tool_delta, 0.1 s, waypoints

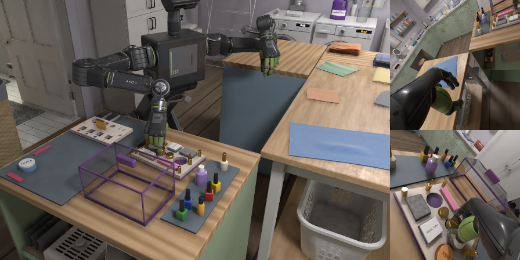R -120 656 995, 0 100 1, -11 1 -99, 13, tips 15 28 124, 15 66 125, 6 45 62, -10 43 56, -22 42 51. L 326 494 1398, 0 100 -1, -18 1 98, 32, tips 15 -23 124, 24 -70 125, 7 -70 125, -10 -41 66, -21 -39 60. Base. Camera 698, 0 50 87, 100 -1 0

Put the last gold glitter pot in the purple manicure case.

R502500501499500501487t502517495i502484495m500500500r500499500l501499501 L500500500500501499501t500500500i500501500m500501500r500500500l500500500 B500500500
